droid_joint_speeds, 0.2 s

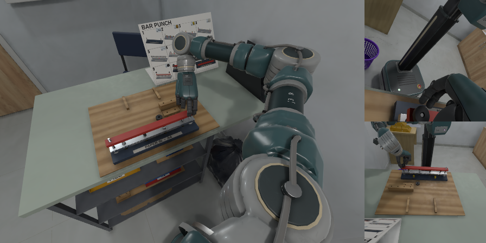R joints 92 80 -97 87 120 -108 -124, 377 -415 910, 0 0 -100, -71 71 0, 38, tips 15 20 124, 24 73 125, 6 74 125, -10 40 66, -21 39 59. Torso joints 631. Base. Camera 104 -63 1348, 43 -48 -76, -75 -67 0

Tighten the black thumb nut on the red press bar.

[0.01, 0.01, 0.01, 0.00, 0.00, -0.02, 0.00, 0.69, 0.000, 0.005, 0.000, 0.000, -0.005, 0.000, 0.000, -0.005, 0.000, 0.000, 0.000, 0.000, 0.000, 0.000, 0.000, 0.000, 0.000, 0.000, 0.00]
